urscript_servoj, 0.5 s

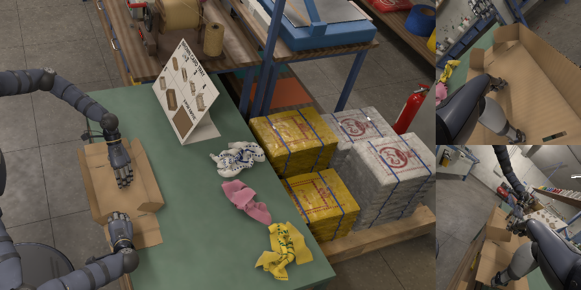R joints 40 72 -61 95 143 -60 -95, 427 -266 939, 3 44 -90, 7 90 44, 96, tips 15 -12 123, 21 106 124, 4 106 125, -12 107 122, -28 105 102. L joints 60 36 -83 88 92 -47 -45, 503 58 855, 2 -3 -100, -8 100 -3, 96, tips 15 12 122, 21 -106 124, 4 -107 125, -13 -107 122, -28 -104 102. Torso joints 750. Base. Camera 313 -1116 2270, 33 62 -72, 93 -36 11
servoj([0.6912, 1.2647, -1.0576, 1.6586, 2.4906, -1.0476, -1.6632]) # right
rq_move(0) # right
set_thumb([0.015, -0.012, 0.123]) # right
set_index([0.021, 0.106, 0.124]) # right
set_middle([0.004, 0.106, 0.125]) # right
set_ring([-0.012, 0.107, 0.122]) # right
set_little([-0.028, 0.105, 0.102]) # right
servoj([1.0530, 0.6226, -1.4522, 1.5391, 1.6141, -0.8235, -0.7815]) # left
rq_move(0) # left
set_thumb([0.015, 0.012, 0.122]) # left
set_index([0.021, -0.106, 0.124]) # left
set_middle([0.004, -0.107, 0.125]) # left
set_ring([-0.013, -0.107, 0.122]) # left
set_little([-0.028, -0.104, 0.102]) # left
set_torso([0.750])
set_base([0.000, 0.000, 0.0000])

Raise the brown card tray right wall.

servoj([0.3943, 1.0360, -0.7996, 1.2752, 2.6761, -1.3467, -1.9778]) # right
set_index([0.021, 0.107, 0.123]) # right
set_ring([-0.012, 0.106, 0.122]) # right
servoj([1.0313, 0.6145, -1.4605, 1.5106, 1.6210, -0.8209, -0.8060]) # left
rq_move(19) # left
set_thumb([0.017, 0.008, 0.123]) # left
set_middle([0.005, -0.098, 0.128]) # left
set_base([0.000, 0.000, -0.0005])
